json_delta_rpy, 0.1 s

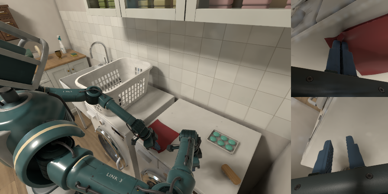R 452 -450 937, 11 -12 -99, 71 70 0, 24. L 458 -235 868, 32 -36 -88, 74 67 -1, 2. Camera 70 -585 1614, 55 59 -58, 69 -72 -7

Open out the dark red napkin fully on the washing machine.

{"left": {"grip": 0.05}}
